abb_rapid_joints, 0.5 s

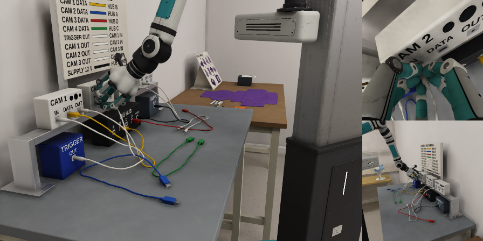R joints -80 58 100 -130 32 -22, 279 636 171, 51 54 -67, -46 -49 -74, 15, tips 0 -15 143, 12 -4 142, 11 11 144, -11 11 144, -11 -4 142. Torso joints 930. Base. Camera -702 871 401, 85 -45 -29, -47 -88 0
MoveAbsJ [-79.7,57.8,100.4,-129.5,31.6,-22.4], vmax, fine, tool0;
g_MoveTo 14.7;
Set_thumb [0.0,-15.0,143.3];
Set_index [11.9,-4.2,141.7];
Set_middle [11.1,11.0,143.7];
Set_ring [-10.9,11.0,143.5];
Set_little [-11.3,-4.0,141.7];
Set_torso [930.0];
Set_base [0.0,0.0,0.0];

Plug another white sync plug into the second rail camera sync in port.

MoveAbsJ [-81.0,57.2,102.5,-128.4,33.0,-21.2], vmax, fine, tool0;
g_MoveTo 34.8;
Set_thumb [0.0,-24.4,146.7];
Set_index [23.5,-7.7,146.0];
Set_middle [15.3,20.6,146.8];
Set_ring [-15.1,20.6,146.7];
Set_little [-24.3,-8.0,146.7];
Set_base [0.0,-0.2,0.0];
